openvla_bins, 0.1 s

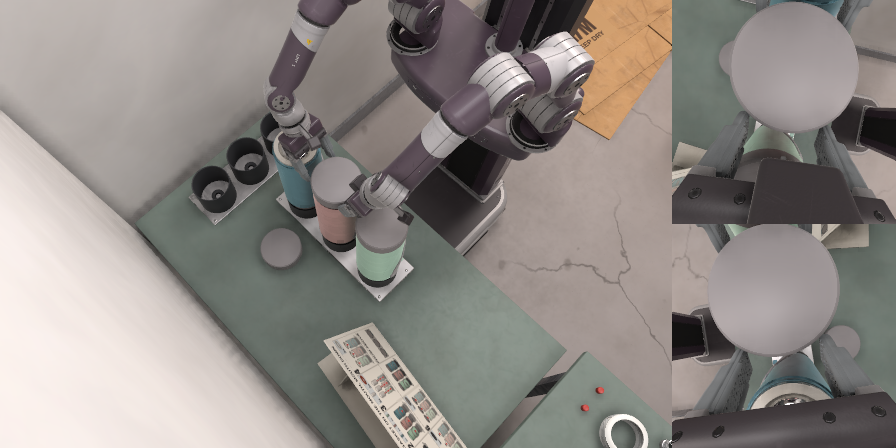R -45 -143 1325, 33 59 74, -71 67 -22, 72. L 47 -59 1289, -26 5 96, 70 -68 22, 72. Base. Camera 1574, -4 -35 -94

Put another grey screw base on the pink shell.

128 128 129 128 128 128 195 128 128 129 128 128 128 195 128 128 128
